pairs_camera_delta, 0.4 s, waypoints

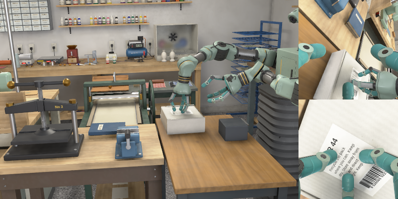R 162 52 1747, -12 96 25, 99 9 14, 35, tips 0 -26 146, 22 13 146, -22 12 146. L 272 -27 1489, -88 40 25, -45 -88 -18, 70, tips 0 43 147, 37 -21 147, -37 -22 147. Base. Camera 622, -3 -96 -27

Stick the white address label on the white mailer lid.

R: position x=+0 y=+4 z=+1 rotation rx=+0.1 ry=+0.0 rz=+0.1 grip=+1 thumb thumb_x=+0 thumb_y=+0 thumb_z=+0 index index_x=+1 index_y=+1 index_z=+1 middle middle_x=+0 middle_y=+1 middle_z=+0 | L: position x=+0 y=+0 z=+0 thumb thumb_x=+0 thumb_y=+0 thumb_z=+0 index index_x=+0 index_y=+0 index_z=+0 middle middle_x=+0 middle_y=+0 middle_z=+0 | base forward=+0 left=+0 turn_left=+0.0
